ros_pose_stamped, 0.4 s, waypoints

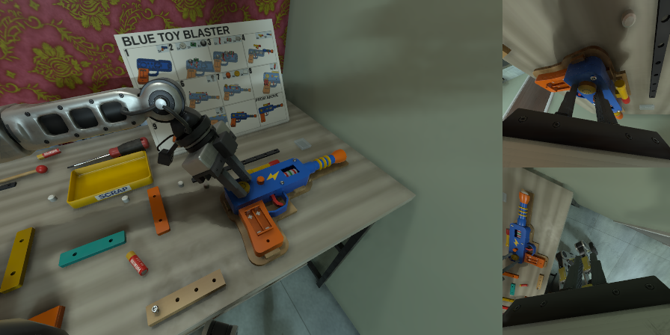R 321 -269 287, 0 0 -100, -26 -97 0, 15. L 382 92 60, -1 -57 -82, 100 -2 0, 32. Base. Head 12 45. Camera 119 17 381, 69 15 -71, 21 -98 0
right_pose: {position: {x: 0.3214, y: -0.2693, z: 0.2875}, orientation: {x: 0.991, y: -0.132, z: 0.000, w: 0.000}}
right_gripper: {position: 0.0153}
left_pose: {position: {x: 0.3824, y: 0.0921, z: 0.0598}, orientation: {x: 0.680, y: 0.669, z: -0.215, w: 0.211}}
left_gripper: {position: 0.0324}
base: {forward: 0.0000, left: 0.0000, turn_left: 0.000}
head: {pan: 0.211, tilt: 0.785}

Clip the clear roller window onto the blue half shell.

right_pose: {position: {x: 0.3217, y: -0.2692, z: 0.2874}, orientation: {x: 0.991, y: -0.132, z: 0.000, w: 0.000}}
left_pose: {position: {x: 0.3841, y: 0.0925, z: 0.0598}, orientation: {x: 0.680, y: 0.669, z: -0.213, w: 0.212}}
left_gripper: {position: 0.0424}
